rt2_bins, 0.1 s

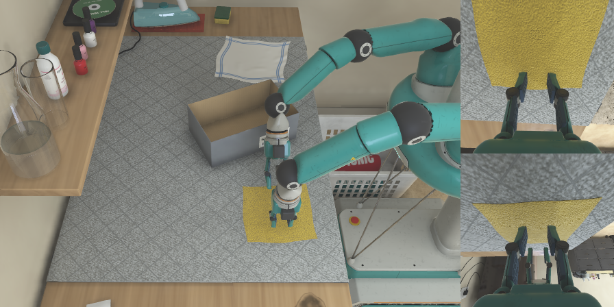R 594 183 49, -3 51 -86, -100 -5 0, 34. L 589 317 46, 0 -11 -99, -100 -5 0, 33. Camera 738 1081 1151, 0 -68 -74, -100 0 1

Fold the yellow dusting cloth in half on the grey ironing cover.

0 128 128 128 128 128 128 165 128 128 128 128 128 128 166
